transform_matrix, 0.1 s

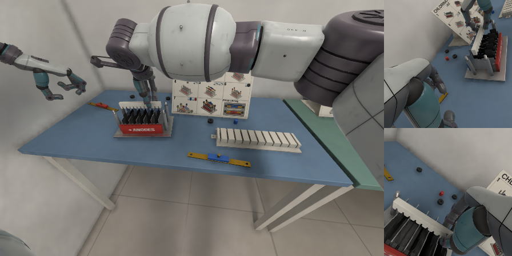R 651 386 143, 0 0 -100, 92 39 0, 9, tips 22 42 153, 30 72 154, 6 71 155. L 532 694 164, 1 0 -100, -91 42 -1, 25, tips 24 -27 133, 25 -90 135, 9 -55 93. Camera 258 32 417, 71 28 -65, 37 -93 0
right matrix: -0.389 0.921 0.000 0.651 0.921 0.389 -0.001 0.386 -0.001 0.000 -1.000 0.143; gripper: 0.009; thumb: 0.022 0.042 0.153; index: 0.030 0.072 0.154; middle: 0.006 0.071 0.155
left matrix: -0.419 -0.908 0.006 0.532 -0.908 0.419 -0.003 0.694 0.000 -0.007 -1.000 0.164; gripper: 0.025; thumb: 0.024 -0.027 0.133; index: 0.025 -0.090 0.135; middle: 0.009 -0.055 0.093

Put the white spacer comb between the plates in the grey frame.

right matrix: -0.388 0.921 0.002 0.650 0.921 0.388 0.000 0.386 -0.001 0.002 -1.000 0.134; gripper: 0.000; thumb: 0.023 0.058 0.148; index: 0.030 0.061 0.151; middle: 0.006 0.065 0.152
left matrix: -0.420 -0.908 0.005 0.531 -0.908 0.420 -0.003 0.693 0.000 -0.006 -1.000 0.165; thumb: 0.024 -0.027 0.134; index: 0.025 -0.090 0.136
